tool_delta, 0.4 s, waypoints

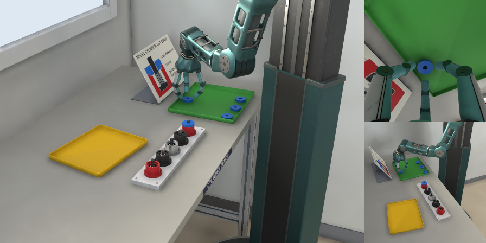R 26 717 1682, 0 100 0, 13 0 -99, 49, tips 0 -33 152, 28 16 152, -28 16 153. Base. Camera 1576, 0 45 90, 100 -1 0

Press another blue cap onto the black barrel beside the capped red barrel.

R500500520500500500499t500500500i500500500m500500500 B500500500
